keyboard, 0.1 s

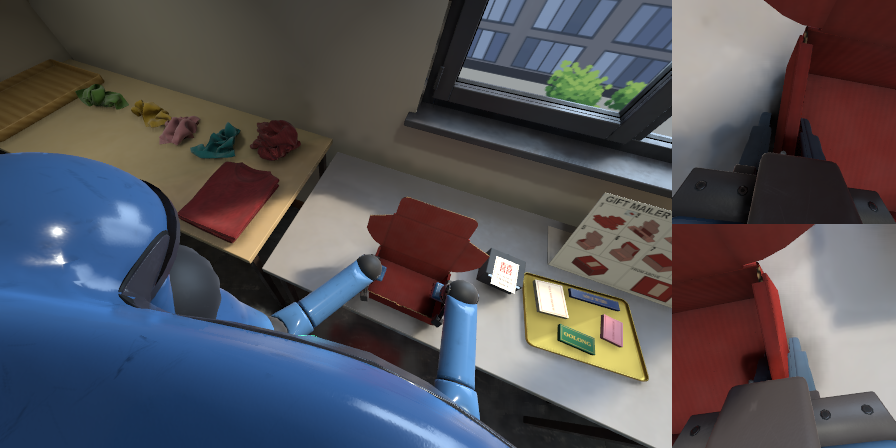R 360 879 259, 13 96 25, 91 -1 -41, 13. L 133 877 359, 18 92 35, 90 -1 -43, 30. Base. Camera 1662, 0 84 54, 100 0 0

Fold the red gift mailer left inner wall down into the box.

R> x13 L> a1 r3
